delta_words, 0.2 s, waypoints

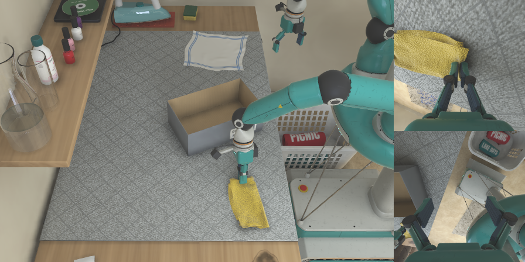R 347 923 1283, 0 100 0, 90 0 43, 96. L 160 1127 821, 5 96 -27, -19 27 94, 4. Camera 1151, 0 74 68, 100 -1 0

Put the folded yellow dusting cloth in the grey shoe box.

R right 0 tipleft 1 L left 6 away 29 tipaway 0 close 4
